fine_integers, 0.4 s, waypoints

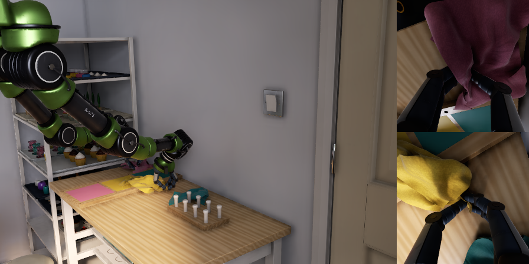R 631 67 800, 15 31 -94, 94 -35 3, 0, tips 0 -1 144, 12 10 148, -12 20 144. L 673 423 798, 0 0 -100, 92 -38 0, 0, tips 0 13 143, 12 2 144, -12 2 145. Base. Camera -204 -1303 1383, 59 78 -21, 80 -60 -3
63077,6667,79968,-24068,-16749,-4520,0,0,-64,14443,1152,1038,14795,-1152,2049,14373,67274,42278,79769,26102,17429,-46,0,0,1322,14266,1152,188,14392,-1152,175,14464,0,0,0

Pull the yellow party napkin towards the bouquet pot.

63005,6078,79766,-24137,-16733,-4436,0,0,2921,12159,1151,-2246,13001,-1151,725,13909,67310,42402,79767,26099,17455,-35,0,0,-1367,12701,1151,2161,13112,-1152,2236,13105,1,-7,-1
